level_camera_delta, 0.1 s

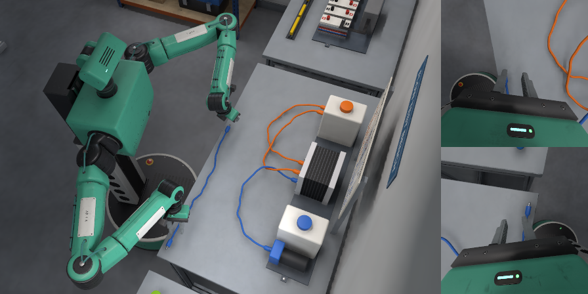R -268 1452 480, -3 92 -38, -100 1 9, 32. L -39 1453 1000, 28 92 28, 73 -1 -69, 32. Base. Camera 1564, -6 86 50, 100 7 0

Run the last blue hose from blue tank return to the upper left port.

R472521486500519501500 L480521499500481501500 B500500500
